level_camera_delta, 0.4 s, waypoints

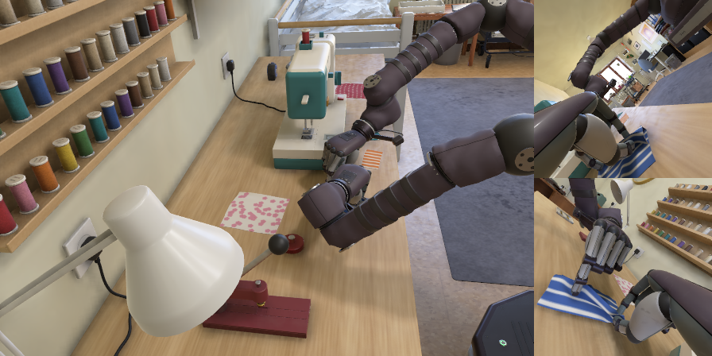R 123 648 942, -38 90 -19, -71 -42 -56, 0, tips 15 36 139, 16 50 140, 7 37 65, -9 36 57, -23 35 52. L 183 644 873, 21 81 55, -55 57 -62, 0, tips 15 -32 141, 15 -46 142, 7 -37 66, -9 -36 58, -23 -35 52. Camera 674, -5 55 84, 100 8 0

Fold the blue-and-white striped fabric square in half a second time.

R497499496t500490501i499508499m500499505r500498506l501498505 L500500500500500500500t501487496i502514493m500500500r500500500l501501501
